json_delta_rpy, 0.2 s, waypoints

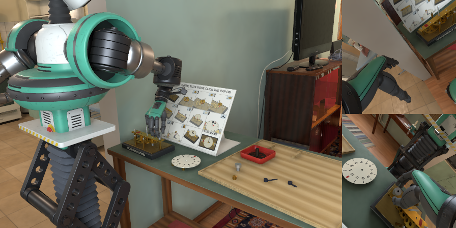R 405 23 924, 1 -1 -100, -97 -24 -1, 35, tips 15 22 125, 24 72 126, 6 72 125, -10 40 66, -21 39 59. L 229 381 941, 0 1 -100, -100 0 0, 96, tips 15 12 123, 21 -106 124, 4 -106 125, -13 -107 122, -28 -104 102. Base. Camera -470 -890 1390, 69 66 -29, 68 -73 -5

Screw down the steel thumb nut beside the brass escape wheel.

{"right": {"position": {"x": 1.0, "y": -0.2, "z": -0.3}, "rotation": {"roll": -0.1, "pitch": 0.0, "yaw": -0.1}, "grip": 0.27, "thumb": {"thumb_x": 0.0, "thumb_y": 5.0, "thumb_z": 0.0}, "index": {"index_x": 0.0, "index_y": -5.0, "index_z": 0.0}, "middle": {"middle_x": 0.0, "middle_y": -5.0, "middle_z": 0.0}, "ring": {"ring_x": 0.0, "ring_y": 0.0, "ring_z": 0.2}, "little": {"little_x": 0.2, "little_y": 0.0, "little_z": 0.0}}, "left": {"position": {"x": -0.2, "y": 0.1, "z": 0.1}}}
